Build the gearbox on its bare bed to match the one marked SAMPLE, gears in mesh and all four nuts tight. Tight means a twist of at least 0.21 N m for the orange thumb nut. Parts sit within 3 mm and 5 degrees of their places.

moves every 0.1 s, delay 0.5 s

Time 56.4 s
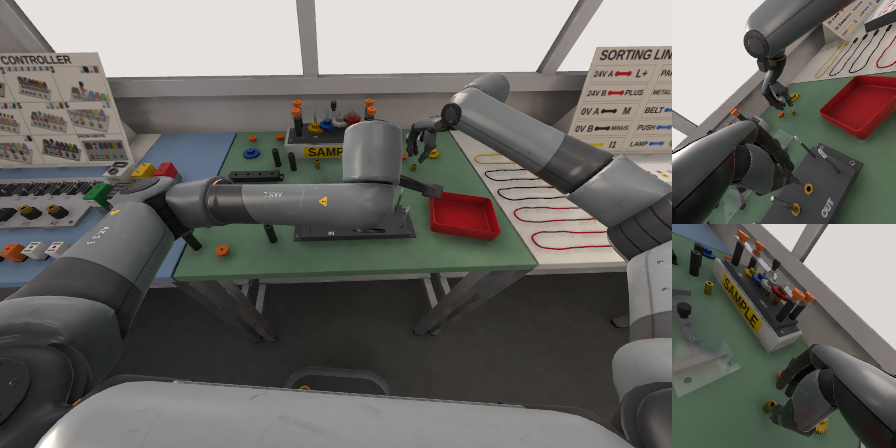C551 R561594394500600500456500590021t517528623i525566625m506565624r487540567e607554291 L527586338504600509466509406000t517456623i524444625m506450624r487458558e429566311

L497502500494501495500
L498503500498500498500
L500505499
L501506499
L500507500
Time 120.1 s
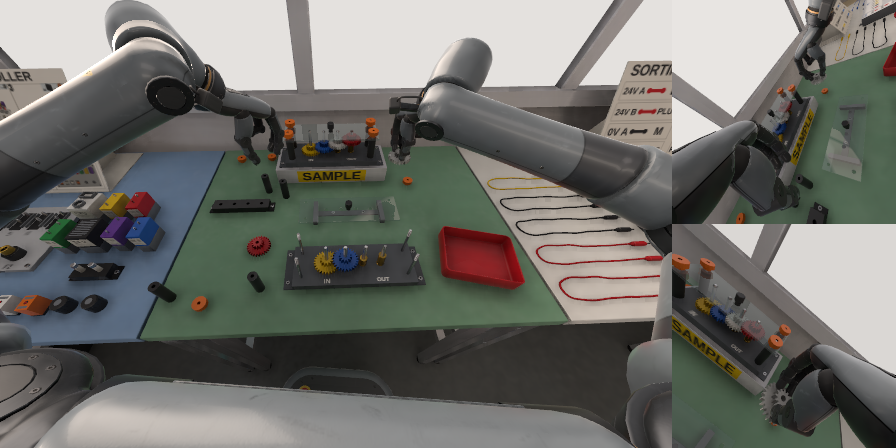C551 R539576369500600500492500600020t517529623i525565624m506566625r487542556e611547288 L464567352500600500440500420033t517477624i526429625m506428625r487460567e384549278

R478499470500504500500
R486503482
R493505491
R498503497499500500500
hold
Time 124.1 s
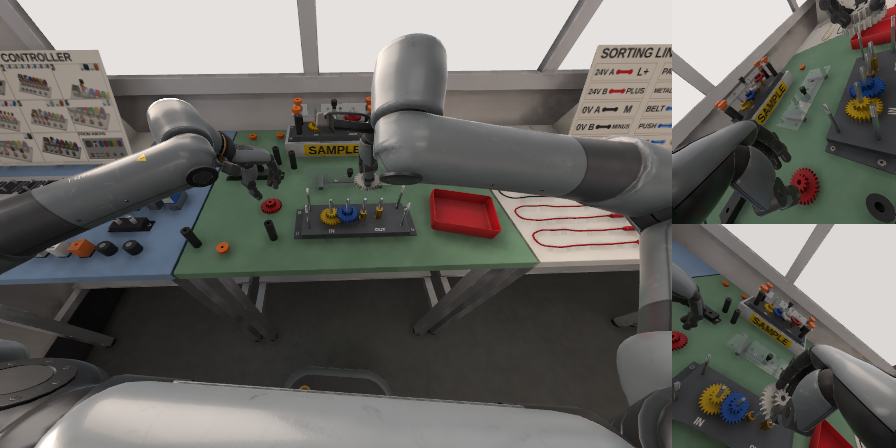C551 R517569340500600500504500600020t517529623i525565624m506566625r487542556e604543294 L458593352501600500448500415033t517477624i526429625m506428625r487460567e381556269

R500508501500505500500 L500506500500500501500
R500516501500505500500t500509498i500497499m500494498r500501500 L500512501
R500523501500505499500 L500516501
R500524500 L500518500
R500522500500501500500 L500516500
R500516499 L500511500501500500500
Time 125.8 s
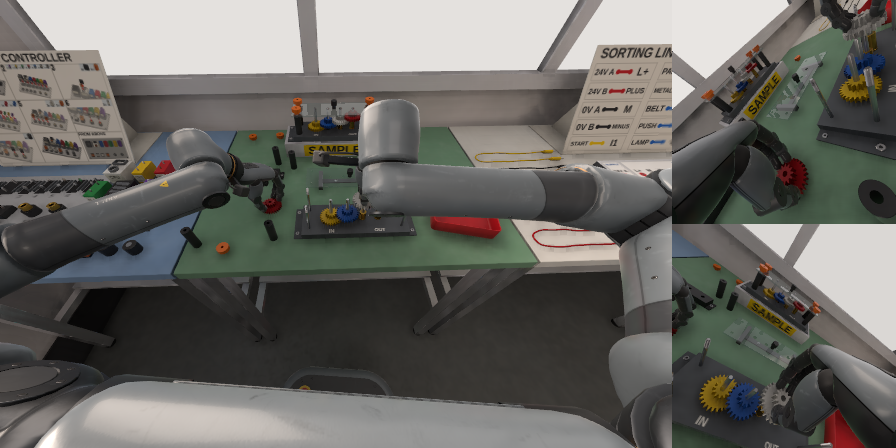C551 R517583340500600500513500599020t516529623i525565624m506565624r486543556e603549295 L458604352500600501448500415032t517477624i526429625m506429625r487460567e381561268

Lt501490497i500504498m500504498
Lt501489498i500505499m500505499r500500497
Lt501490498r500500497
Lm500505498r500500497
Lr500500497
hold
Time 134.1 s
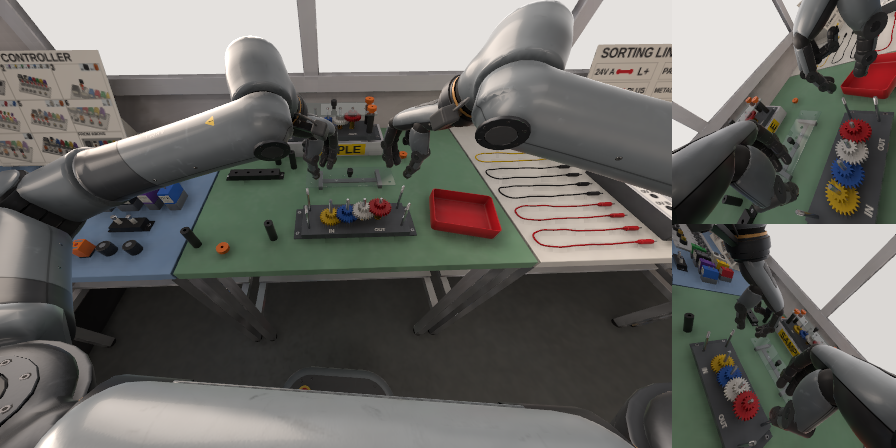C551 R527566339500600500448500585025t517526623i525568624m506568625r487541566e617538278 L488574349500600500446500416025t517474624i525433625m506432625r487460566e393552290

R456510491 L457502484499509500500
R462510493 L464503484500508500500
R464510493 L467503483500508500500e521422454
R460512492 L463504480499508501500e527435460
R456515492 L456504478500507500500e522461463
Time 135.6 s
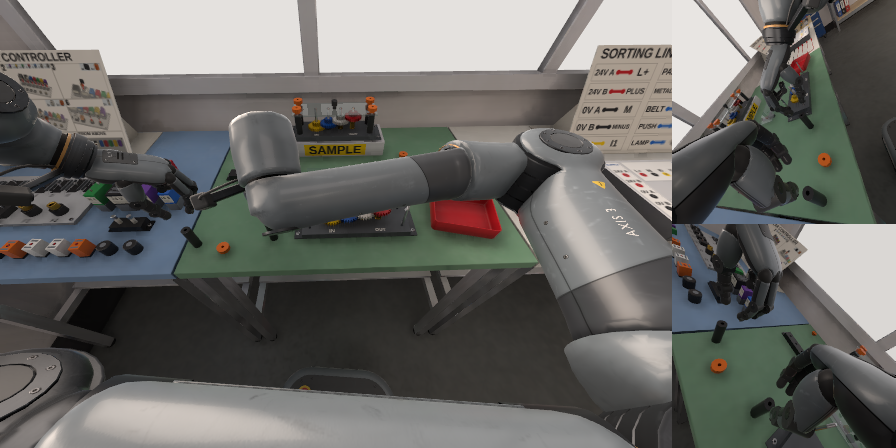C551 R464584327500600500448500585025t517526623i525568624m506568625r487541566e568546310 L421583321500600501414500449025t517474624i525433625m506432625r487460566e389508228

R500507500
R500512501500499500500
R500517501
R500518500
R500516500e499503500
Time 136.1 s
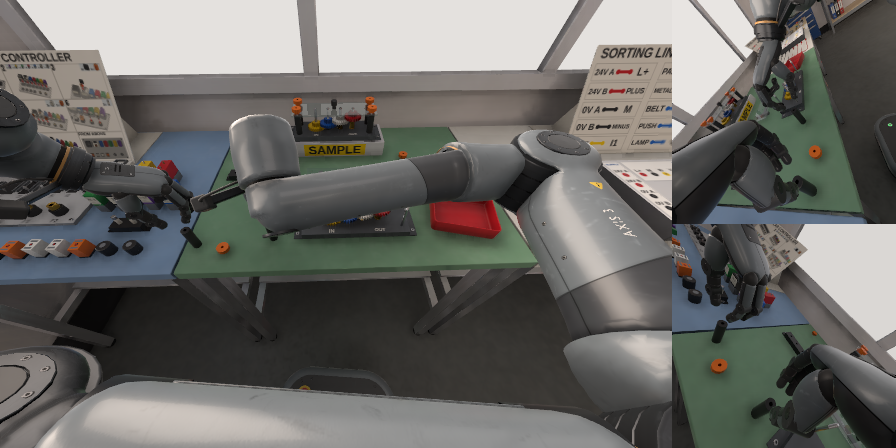C551 R464584327500600500448500585025t517526623i525568624m506568625r487541566e568546310 L420585320500600500413500450025t517474624i525433625m506432625r487460566e388509228

R500512500e499502500
R500507500500500500500
R501504499
hold
hold
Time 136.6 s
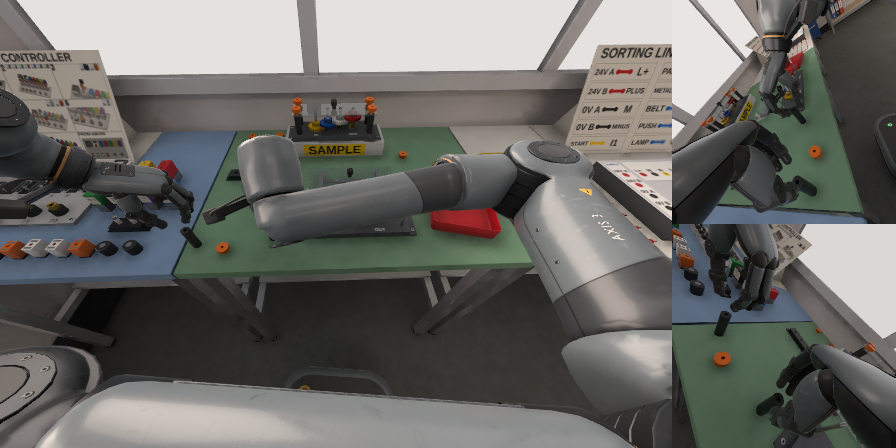C551 R464591327500600500447500585025t517526623i525568624m506568625r487541566e569549310 L420585320500600500413500450025t517474624i525433625m506432625r487460566e388509228

Rt500502500i500499500m500497500
Rt500505500i499493500m500495500
Ri499491500m500495500
Rt500504500i500496500m500495500
Rt500504500i500496500m500495500
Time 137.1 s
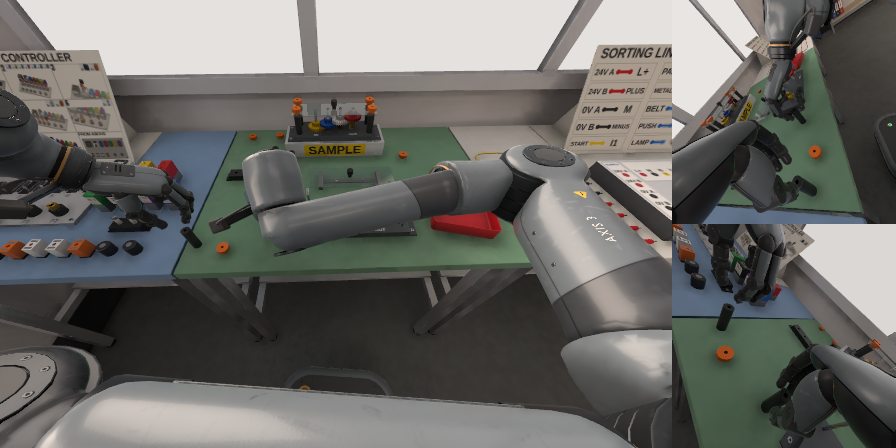C551 R464595327500600500447500585025t517526623i525568624m506568625r487541566e569550310 L420585320500600500413500450025t517474624i525433625m506432625r487460566e388509228

Rt501500500i500499500m500499500
Rt501506498i500497499m500498498r500500499
R500500500t501512496i500495498m500495497r500500497
Rt501513496
Rt500508498m500496499r500500497
Rt501508498r500500497
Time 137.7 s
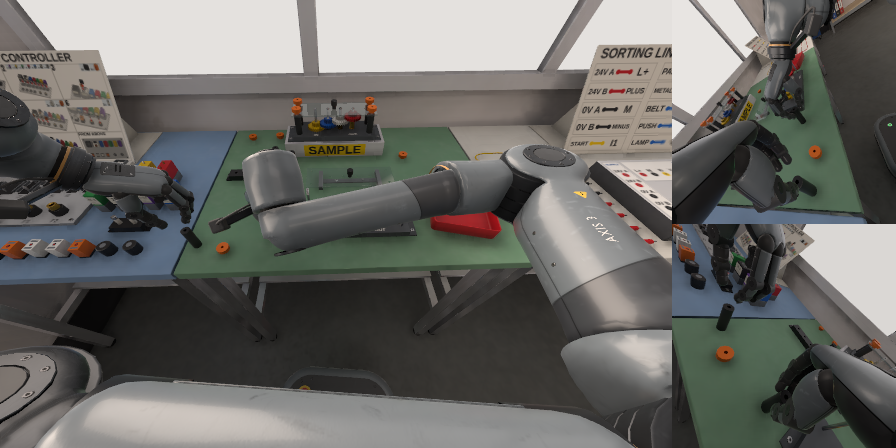C551 R464595327500600500447500585014t517531624i525561624m506562625r487541566e569550310 L420585320500600500413500450025t517474624i525433625m506432625r487460566e388509228

Rm500495498
Rr500500497
R500499500
R500492500r500501497
R502483500
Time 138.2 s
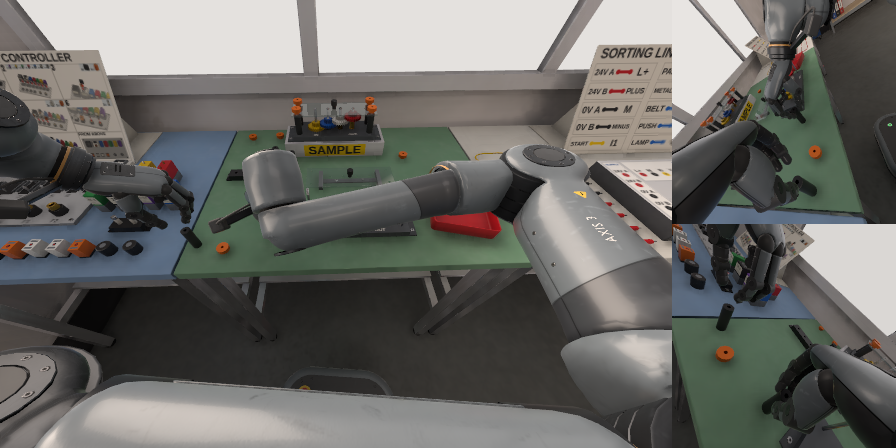C551 R464595327500600500447500585011t517533623i525560624m506561624r487541563e569550310 L420585320500600500413500450025t517474624i525433625m506432625r487460566e388509228

R507470501500497500500
R513459503500495500500r500501498
R520454504500492500500
R526455504500490500500t501509497r500501499
R531459506500488500500t501511497i500494498m500495498e530484489
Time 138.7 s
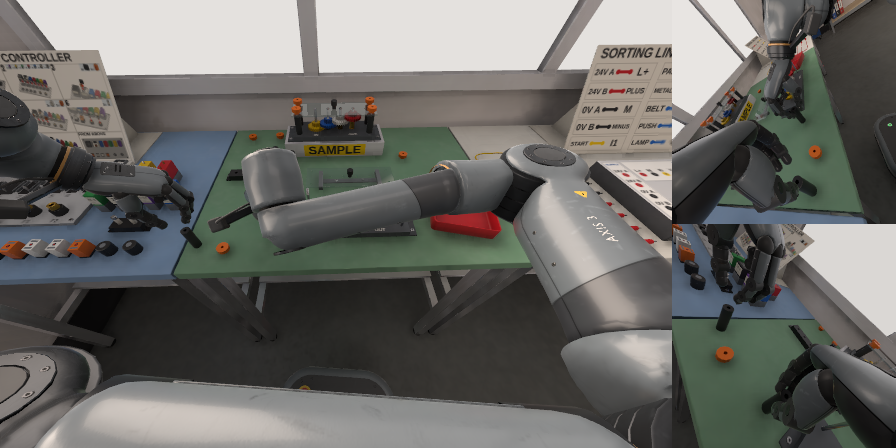C551 R464593327500600500447500585011t517533623i525560624m506561624r487541559e569549310 L420585320500600500413500450025t517474624i525433625m506432625r487460566e388509228

R532468506499487499500t501512496i499493498m500494497e532487487
R528485505499488500500t501513496
R521501504500491500500m500493497
R512510503t501511497i500494498m500495498 L500499501
R504512501499499500500t501508498i500495499m500496499
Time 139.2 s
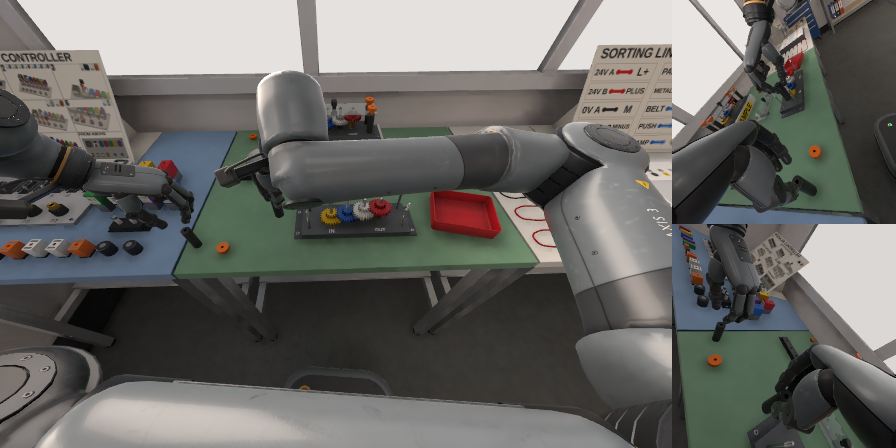C551 R472573329500600501438499579011t517533623i525560624m506561624r486542556e578542308 L420585320500600500413500450025t517474624i525433625m506432625r487460566e388509228

R501508500
hold
R500500500
hold
L500501500
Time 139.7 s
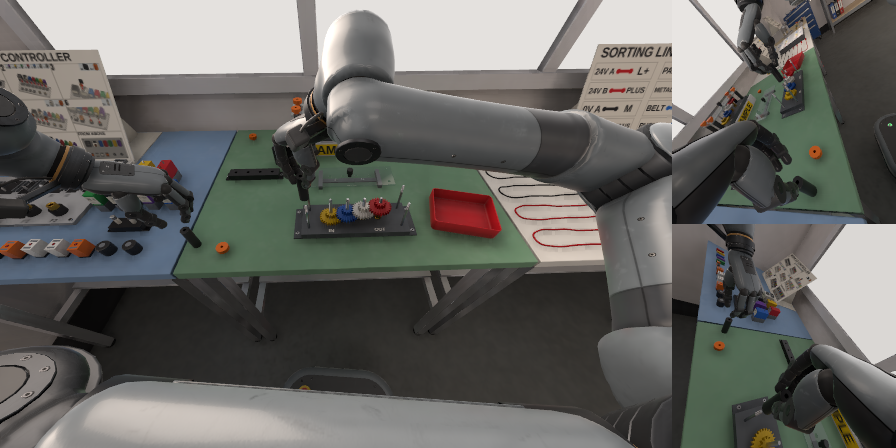C551 R485567331500600501425499566011t516533623i525560624m506560624r486543556e591540302 L420585320500600500413500450025t517474624i525433625m506432625r487460566e388509228

R500501500 L500503500
R500504500500499502500 L500507500
R500507500 L500513501
R501508500500500501500 L500519501
R500507500 L500520501
R500505500 L500518500
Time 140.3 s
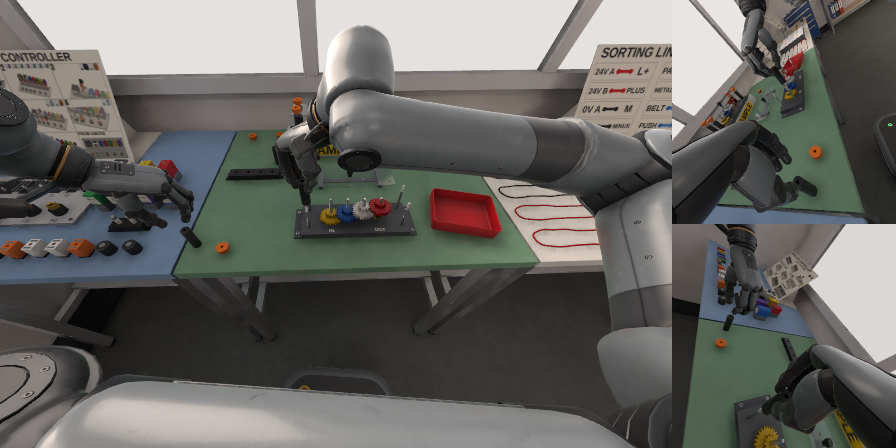C551 R485569332500600500425500566011t516533623i525560625m506561624r486543556e592542302 L420585320500600500413500450025t517474624i525433625m506432625r487460566e388509228

L500512500
L500507500
L500503500
hold
L500500500
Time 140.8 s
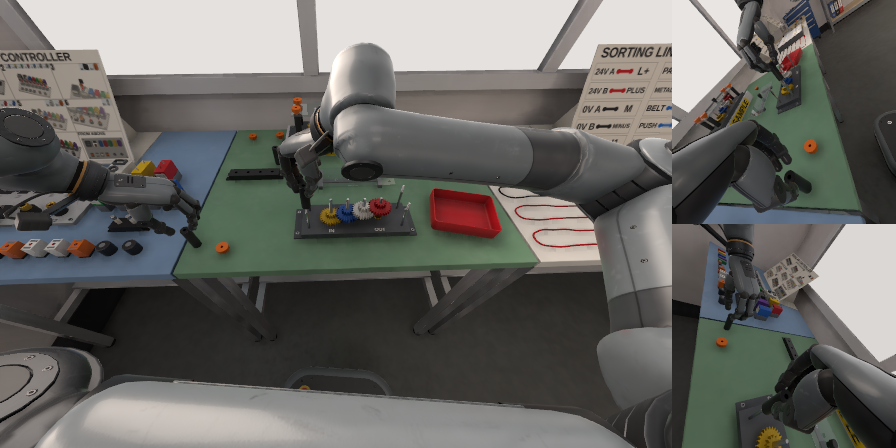C551 R485572332498600500425499566011t516533623i525560625m506561624r486543556e593544301 L420592321500600500413500450025t517474624i525433625m506432625r487460566e386510231

Lt500496500i500503500m500503500
Lt500494500i500505500m500506500
hold
Lt500495500i500505500m500506500
Lt500499500i500501500m500501500
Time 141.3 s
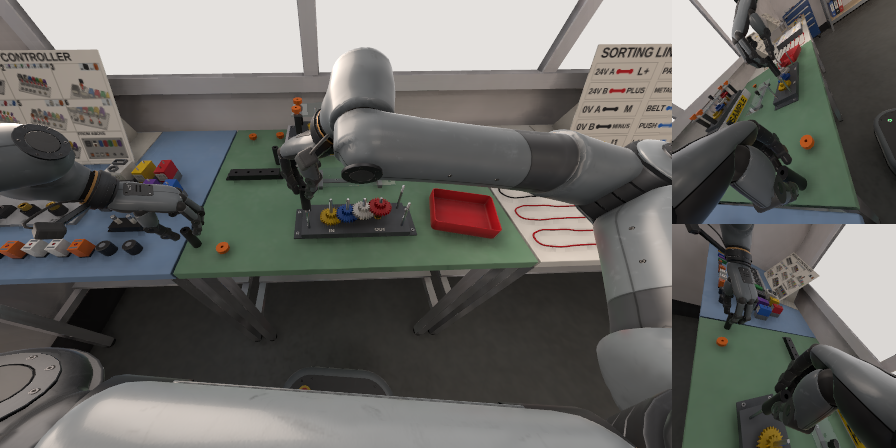C551 R486572332498600500425499566011t516533623i525560625m506561624r486543556e593544301 L420596321500600500413500450025t517474624i525433625m506432625r487460566e386511232

Lt501494498i500503499m500503498r500500499
Lt501488496i500504498m500505497r500500497
Lt501487496i500506498m500506497
Lt501488496r500500497
Li499506498m500507497r500500497
Lt501488496
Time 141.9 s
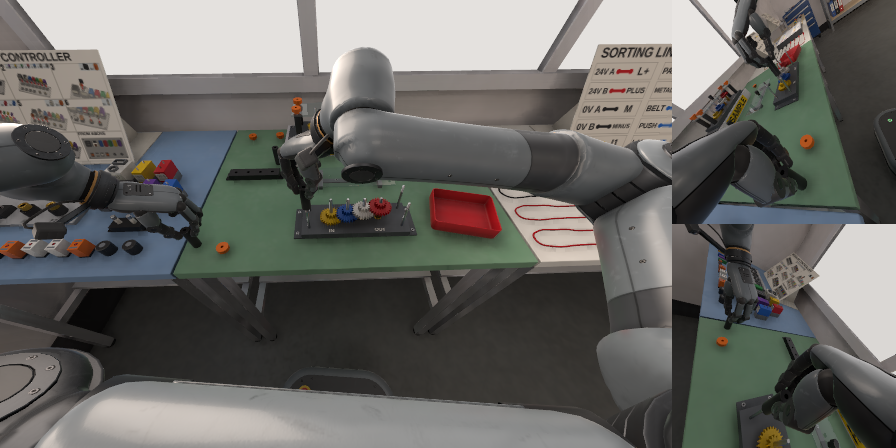C551 R486572332498600500425499566011t516533623i525560625m506561624r486543556e593544301 L420596321500600500413500450014t517468624i525438625m506438625r487460566e386511232

Lt501492498i500505499m500505499r500500497
Lr500500497
Lm500505498
R500503500 Lr500499498
R500508500
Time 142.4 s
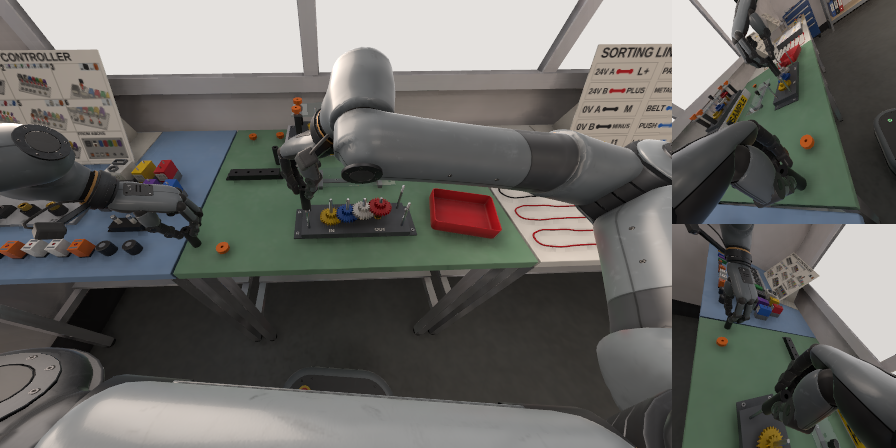C551 R486572332498600500425499566011t516533623i525560625m506561624r486543556e593544301 L420596321500600500413500450010t517465623i525438624m506439624r487460562e386511232

R500514499
R500519500 Lt500490497r500499499
R500524500
R501530500500500500500t502510497i500494497
R501528500t503512496i499493497m500495498
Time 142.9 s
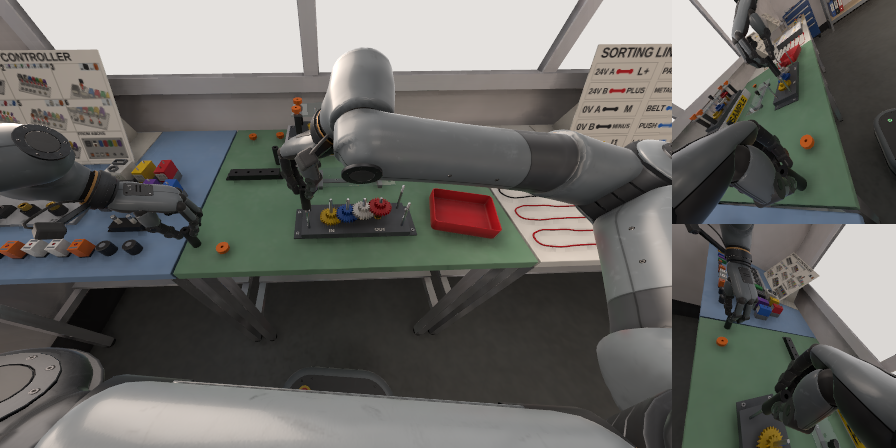C551 R486573332498600500425499566011t516533623i525560625m506561624r486543556e593545301 L420596321500600500413500450011t517466623i525439624m506439624r487460558e386511232

R500521501t502510497i500494498m500496498
R500513500t502508498i500495499m500496499
R500507499t501506499i500496499m500497499 L500499499
Rt500502500i500498500m500499500 L501494500
R500501500t500500499i500500499m500501500 L504486501
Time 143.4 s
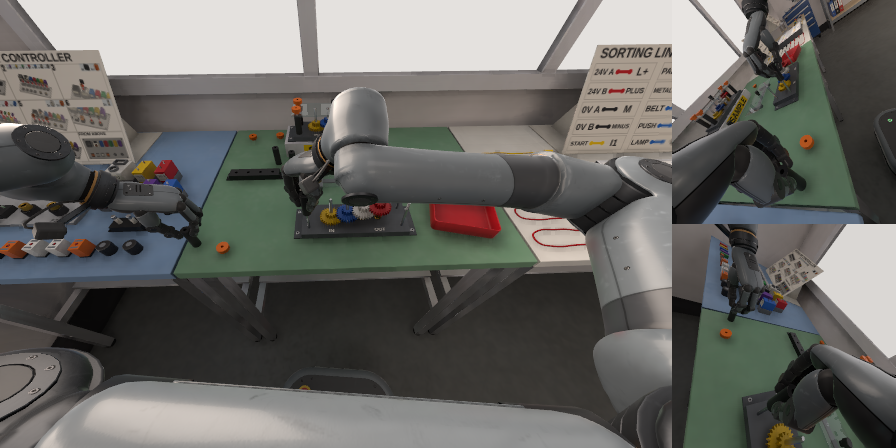C551 R485584332498600500424498565011t516533623i525559624m506560624r486543556e594550301 L420596321500600500413500450011t517466623i525439624m506439624r487458557e386511232

Rt500499500i500501500m500502500 L513477504
R501499500t500499500i500502500m500502500 L524471507
R501493500t500498500i500503500m500503500e499493501 L534471511
R501486501t500496500i500504500m500504500e500489501 L540473514
R505477505500501500500t500498500e502485500 L542477515
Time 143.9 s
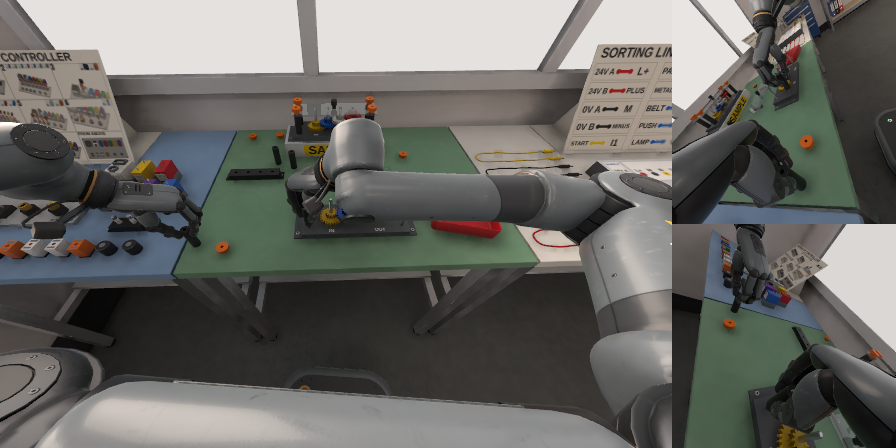C551 R485590332498600500424498566012t517532623i525560625m506560624r486543556e594554300 L420595321500600500413500450011t516466623i525439624m506439624r487458557e386511232

R511471510500502500500t500498500i500503500m500503500r500499504 L544480515t502489497i500505498r500499499
R521471518500503500500t500499500i500502500r500499505 L545482516t502487496i500506498m500506498
R530474526500504500500t500498500i500502500r500499505 L546483517t502486495m500507497
R535478531500504500500m500501500r500499505 L546485517t501489496m500506498
R536481533500504499500i500501500r500499505 L547487517t501491497i500505498m500505498
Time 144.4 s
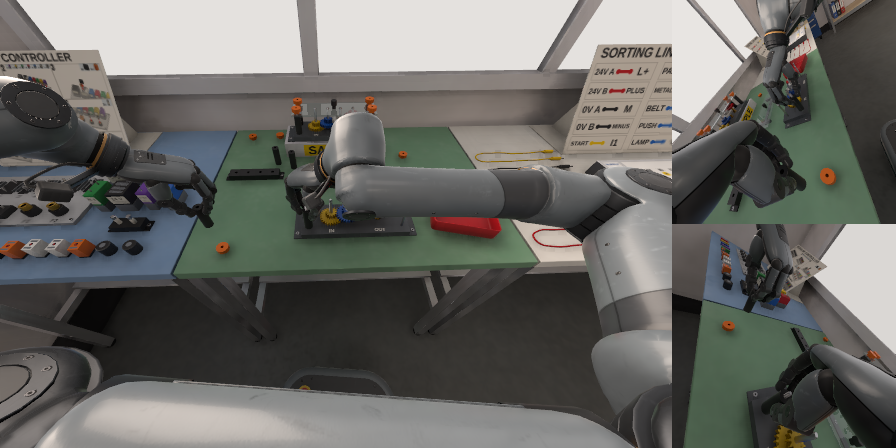C551 R486588332498600500424498565018t517529623i525563624m506564624r486543556e594552300 L434581326499600500413499450011t516466623i525439624m506439624r487458557e385512235

R537484533499505499500r500499504 L547490516500500500500
R537486532500505499500 L547492516t501490497e518525555
R538488533500505499500 L543496514t501488496i500506498m500506497e521517546
R538489533500505500500 L536500512t501486496i499507498m500507497e520510535
R537490533500505500500 L523505508e514506521
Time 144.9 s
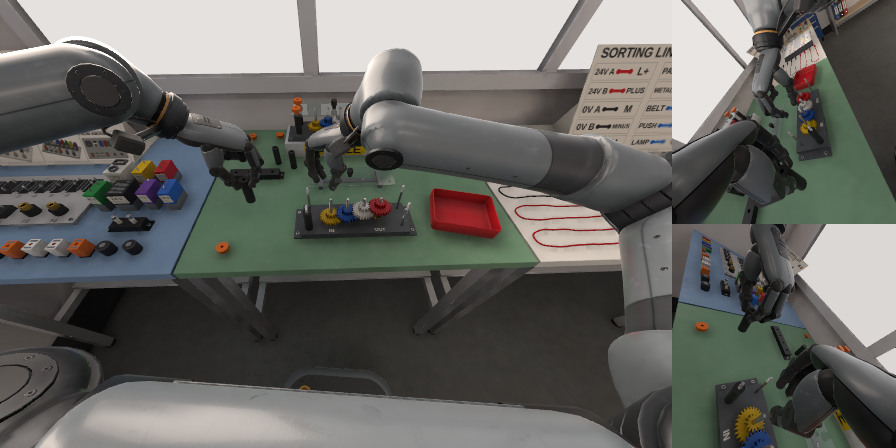C551 R500572345498600501429498570024t517527623i525567625m506567624r487541563e602543295 L461571336500600500413500450010t517466623i525439624m506439624r486457556e380531263

R538491533500505499500 L511507504e506505509
R538491533500505499500 L503505501e501504502
R538493534501505499500
R538496533501505499500
R537497533500505499500
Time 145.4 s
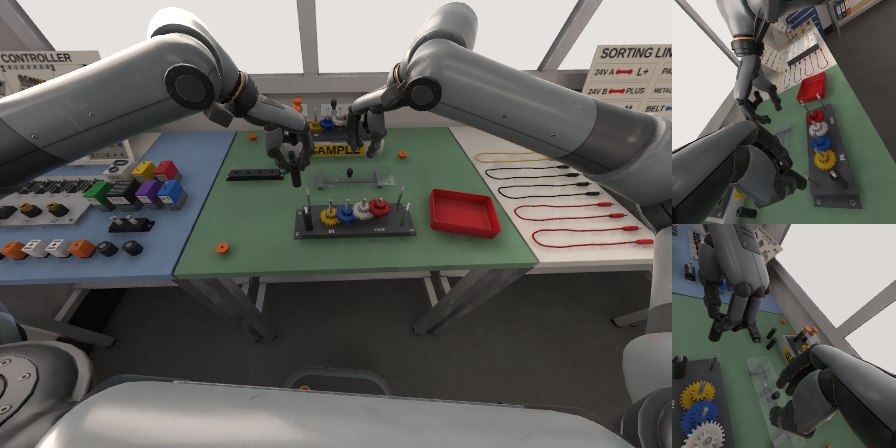C551 R518566361499600500435499576025t517526623i525567625m506568625r487540566e606541292 L482568343499600500413499450010t517466623i525439624m506439624r486457556e388540284

R534500530500504500500
R528504525501504500500
R518506516
R510506508
R504504503500501499500
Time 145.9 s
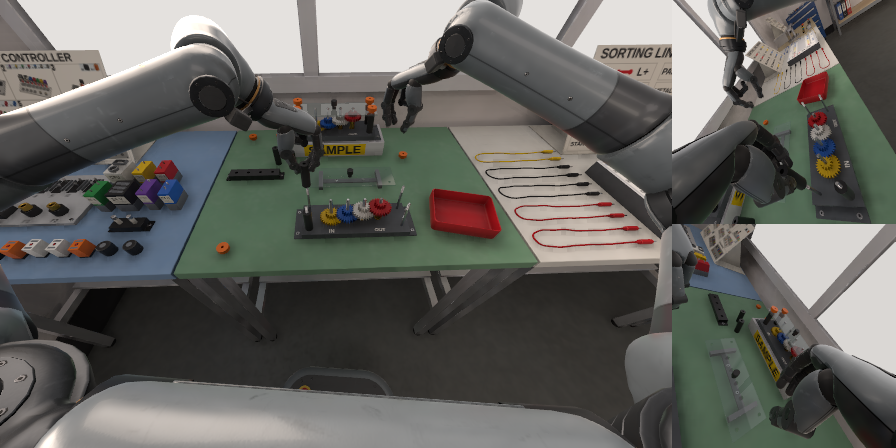C551 R539562380500600500442500582025t517526623i525567625m506568625r487540566e606540292 L485570345500600500413500450010t517466623i525439624m506439624r486457556e390542286

hold
hold
hold
L500502500
L499504500501500499500
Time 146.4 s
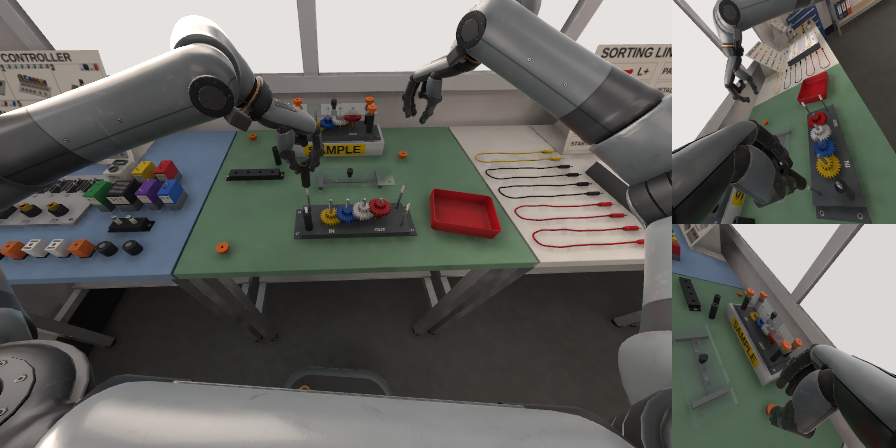C551 R552564392500600500447500585025t517526623i525567625m506568625r487540566e603541294 L485570345500600500413500450010t517466623i525439624m506439624r486457556e390542286

L499507500
L499508499
L500507499
L500504500
L500502500
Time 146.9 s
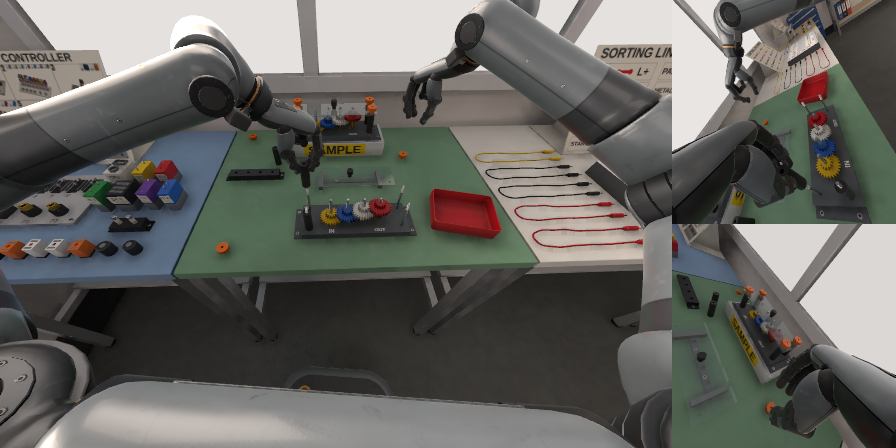C551 R552564392500600500448500585025t517526623i525567625m506568625r487540566e603541294 L485571345500600500413500450010t517466623i525439624m506439624r486457556e389542285

L500501500
hold
hold
L500503500
L500507500
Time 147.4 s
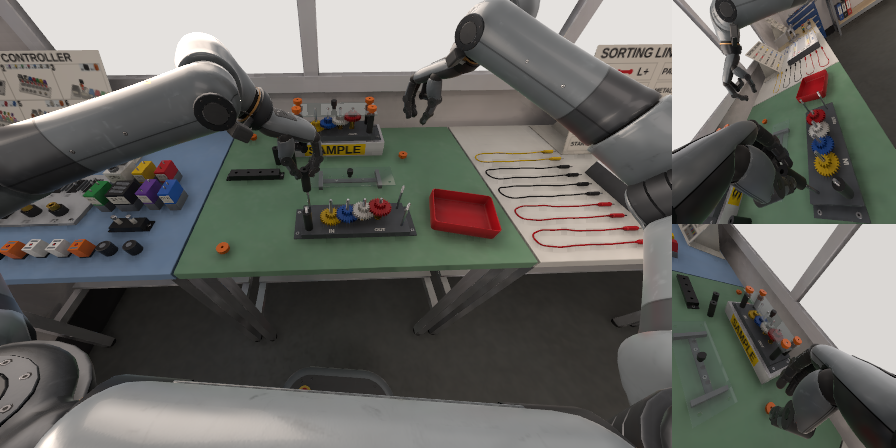C551 R552564392500600500448500585025t517526623i525567625m506568625r487540566e603541294 L484574345501600501413501450010t517466623i525439624m506439624r486457556e389543285

L500514499
L500520499
L500524500
L500526500
L500523500
L500519500
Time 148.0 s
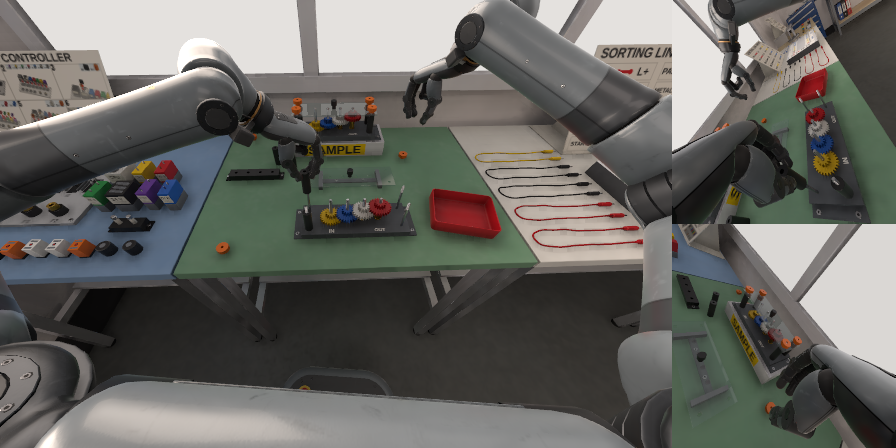C551 R552564392500600500448500585025t517526623i525567625m506568625r487540566e603541294 L484576345501600501413501450010t517466623i525439624m506439624r486457556e389544285

L500513500
L500507500t501490497i500505499m500505498
L500503499t500497499i500502499m500502499
Lt500501500i500499500m500499500
L499500500t500501500i500499500m500499500
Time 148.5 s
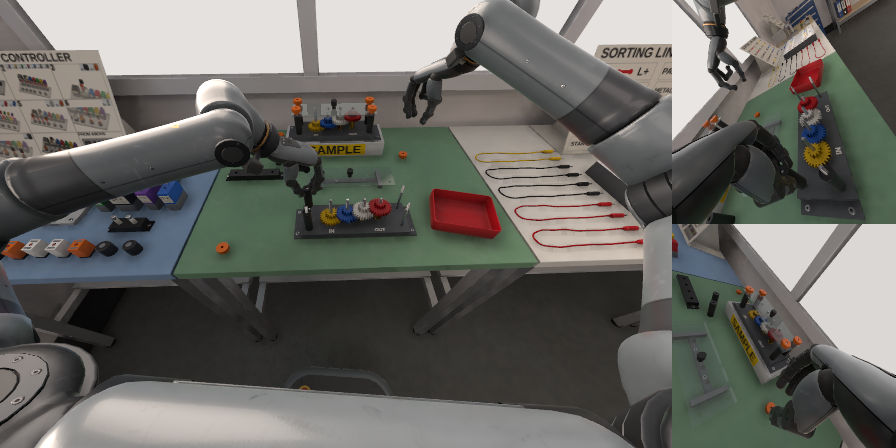C551 R552564392500600500448500585025t517526623i525567625m506568625r487540566e603541294 L485588344501600501413501450010t517466623i525439624m506439624r486457556e388549284

Lt500502500i500498500m500498500
L500500500t500502500i500498500m500498500
Lt500506500i500495500m500495500r500501502
Li501494500r500501505
Li500497500m500497500r500501506
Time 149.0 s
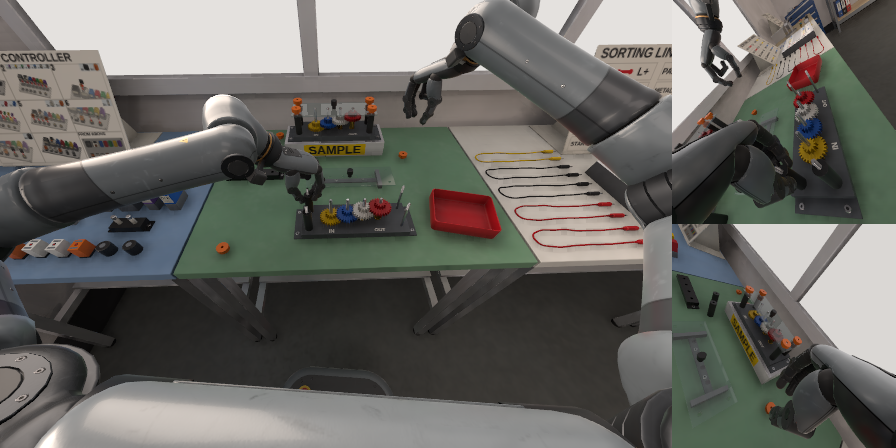C551 R552564392500600500448500585025t517526623i525567625m506568625r487540566e603541294 L485592344501600501413501450012t517467623i525438624m506438624r486457556e388550283

Lr500501505
Lr500501505
Lr500501504
L500499500r500501503
R495497500 L500493500
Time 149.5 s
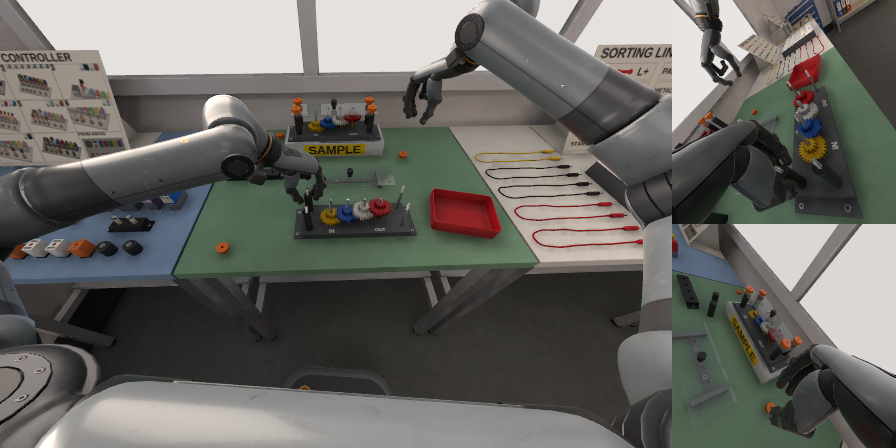C551 R552564392500600500448500585025t517526623i525567625m506568625r487540566e603541294 L485592344501600501413501450024t517473623i525432624m506433625r487458559e388550283

R488494500 L499485500500499500500r500500501
R475494501500501500500e490494507 L496473503
R462497502 L493462508500498500500
R453502502500501500500 L485462518500496500500
R451506503500502500500 L477467528500494500500e501487501
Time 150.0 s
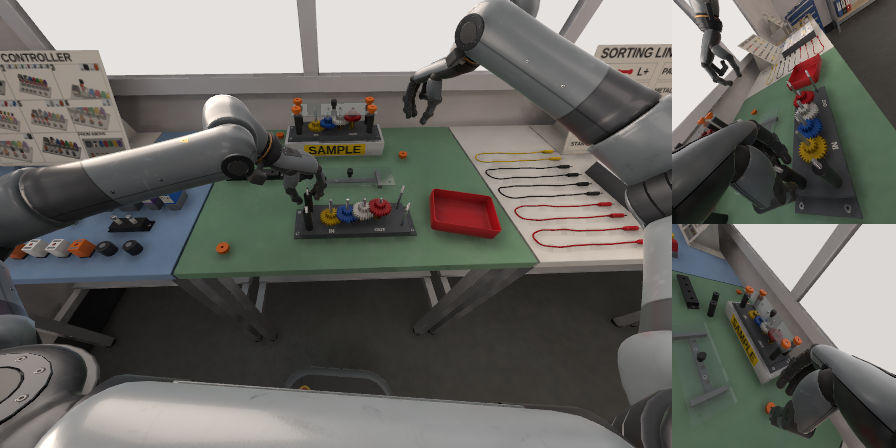C551 R552564392500600500448500585025t517526623i525567625m506568625r487540566e603541295 L485592344501600501413501450025t516473623i525432624m506432625r487460566e388550284

R450507503501502500500 L472474534500493500500e502489502
R449508503501502500500 L469479536500492500500e502493502
R450510502 L468485538499491500500e504496505
R451510502500501500500 L468488539499491500500
R451511503500502500500 L467491540500491500500
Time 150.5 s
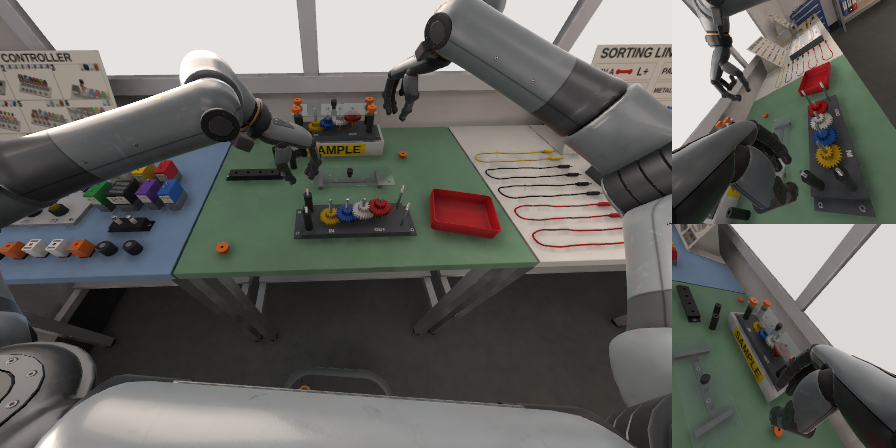C551 R537563393500600500449500586025t517526623i525567625m506568625r487540566e596539300 L481577349501600501415501447025t517473623i525432624m506432625r487460566e388545284

R451513503 L467494539500491501500
R451513502501502500500e462502508 L467496539501491501500
R451514502e461501505 L468498539501492500500
R453515503501502501500e459502503 L471500535500492500500
R454516502e457503501 L475502530500493501500
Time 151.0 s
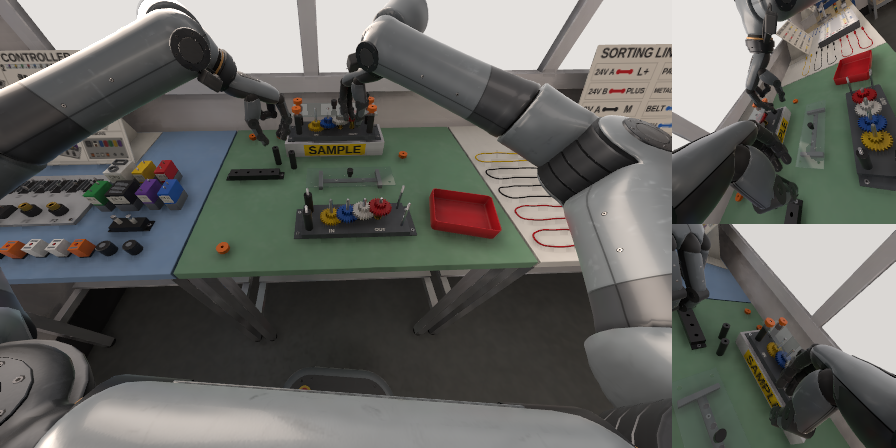C551 R509567394500600500451500587025t517526623i525567625m506568625r487540566e580540307 L464566369501600500424501435025t517473623i525432624m506432625r487460566e390541287

R459517502501501500500 L483503521501495501500
R467516501501501500500 L491503512501497501500
R480514500 L496503504
R491510501
R497506501 L501499500
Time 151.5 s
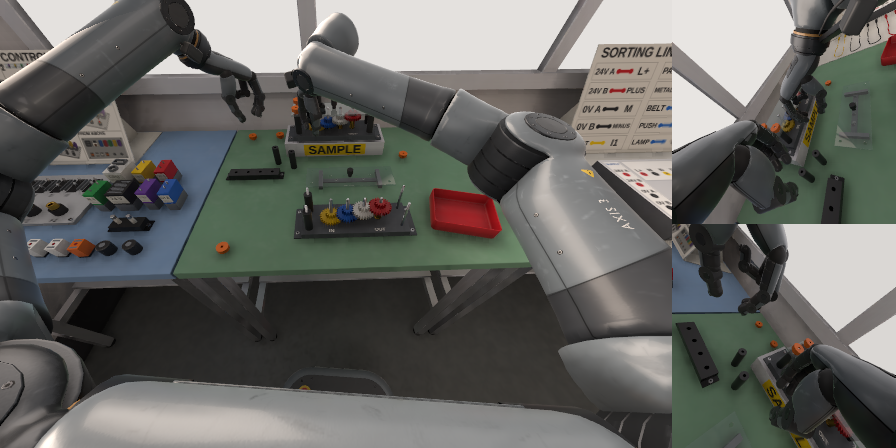C551 R482575395500600500455500589025t517526623i525567625m506568625r487540566e558541311 L446564390501600499436500423025t517473623i525432624m506432625r487460566e396541294

hold
hold
hold
R501502500
R502506500
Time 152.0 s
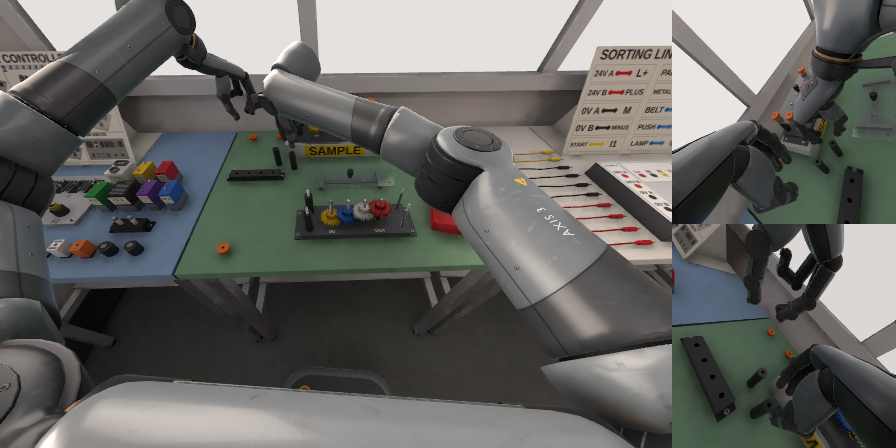C551 R467584396500600500456500590025t517526623i525567625m506568625r487540566e541544309 L441567396500600500440499420025t517473623i525432624m506432625r487460566e399542296

R502513500
R501518500
R500518499
R500516499
R500512500
R500507500500501500500
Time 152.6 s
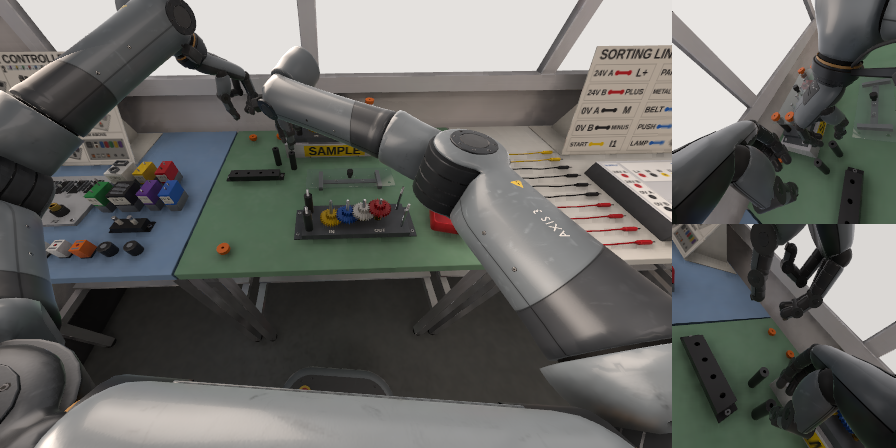C551 R467586396500600500456500590025t517526623i525567625m506568625r487540566e541545309 L441567396500600500440500420025t517473623i525432624m506432625r487460566e399542296

hold
R500501499500500500500
hold
Rt500504500i500495500m500495500
hold
